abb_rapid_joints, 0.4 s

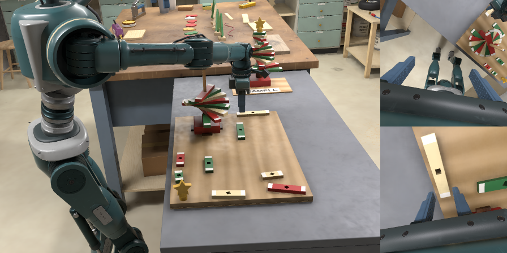R joints 82 10 -104 46 -85 74 64, 597 -107 57, -1 0 -100, -46 -89 0, 36. L joints 114 30 -75 94 -65 113 -107, 401 112 430, 0 0 -100, 0 -100 0, 110. Torso joints 460. Base. Camera -139 -1273 708, 36 81 -47, 90 -44 -7
T_ROB_R: MoveAbsJ [82.1,9.7,-103.9,45.9,-84.6,74.1,64.0], vmax, fine, tool0;
T_ROB_R: g_MoveTo 35.9;
T_ROB_L: MoveAbsJ [113.6,29.7,-75.1,94.5,-65.5,113.5,-107.2], vmax, fine, tool0;
T_ROB_L: g_MoveTo 110.0;
Set_torso [459.7];
Set_base [0.0,0.0,0.0];

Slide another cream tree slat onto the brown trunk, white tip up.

T_ROB_R: MoveAbsJ [79.5,8.0,-104.2,42.2,-85.0,72.3,60.8], vmax, fine, tool0;
T_ROB_R: g_MoveTo 15.9;
